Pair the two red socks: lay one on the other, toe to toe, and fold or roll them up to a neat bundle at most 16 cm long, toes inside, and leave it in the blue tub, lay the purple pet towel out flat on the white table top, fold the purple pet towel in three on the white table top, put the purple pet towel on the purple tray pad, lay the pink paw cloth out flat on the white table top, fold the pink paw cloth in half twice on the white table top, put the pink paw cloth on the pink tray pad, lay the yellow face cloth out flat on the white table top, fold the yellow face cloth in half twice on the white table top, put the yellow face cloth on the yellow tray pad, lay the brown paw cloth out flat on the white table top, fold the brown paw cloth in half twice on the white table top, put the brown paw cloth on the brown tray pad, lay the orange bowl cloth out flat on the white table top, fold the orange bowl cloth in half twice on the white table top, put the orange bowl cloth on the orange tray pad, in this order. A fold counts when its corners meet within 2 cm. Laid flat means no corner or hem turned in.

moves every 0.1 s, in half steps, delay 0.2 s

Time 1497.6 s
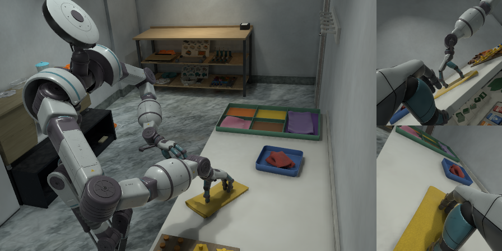C527 R516749566501600501582499557096t521500653i530616655m506616654e418671467 L472742620551571452449571549057t521481653i530404655m505403655e418672762

R489502504500536498500
R487504504500538498500
R486504502498538500500t502500500
R486502502498536500500t501501500i500498500m500498500
R487502504498534498500t501507500i500495500m500496500
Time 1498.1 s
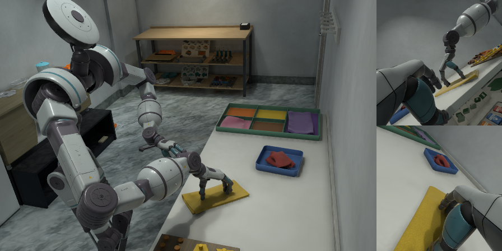C527 R513749566501600501596499528095t521500654i530616655m505616654e414680470 L472742620551571452449571549057t521481653i530404655m505403655e418672762

R487504506500532498500t501512501i500491501m500494501e495526519
R487504504500532500500t501510500m500495500
R487502504498532500500t501505500i500496500m500496500
R485506505498530500500t501500500
R485502507498526500500i500499499m500497500
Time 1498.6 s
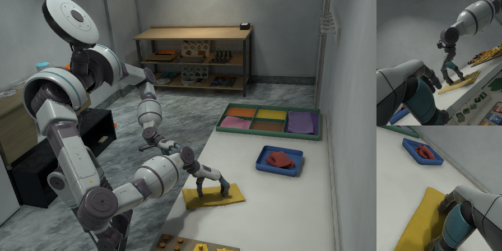C527 R509748567501600501600499499078t521511654i530608656m506610654e412687474 L472742620551571452449571549057t521481653i530404655m505403655e418672762

R485502505498524500500m500497500
R485504505498522500500t501498499
R486504502498520500500
R486504502498518500500e504512513
R487504504500516500500i500499500m500497500
